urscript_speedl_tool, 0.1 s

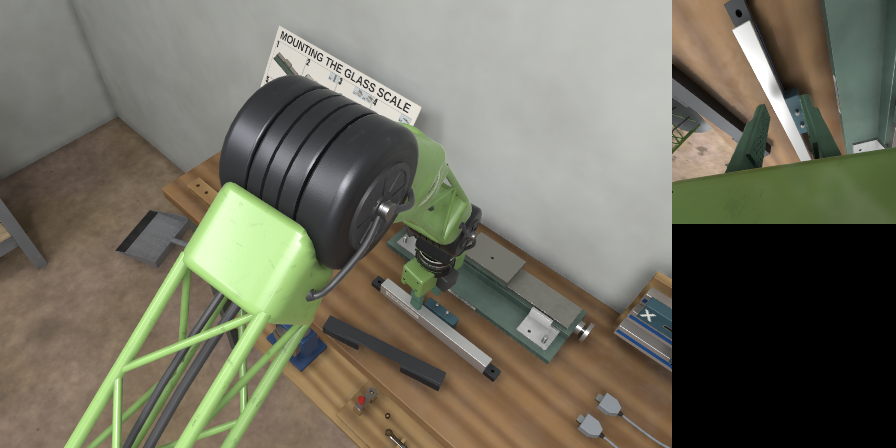R 174 914 543, 0 100 0, 78 -1 63, 40. Base. Camera 1851, 0 78 62, 100 0 0

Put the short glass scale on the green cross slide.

speedl(in_tool([0.034, -0.031, 0.038, 0.00, 0.01, -0.25]), a=5)
rq_move(157)
set_base([0.000, 0.000, 0.00])
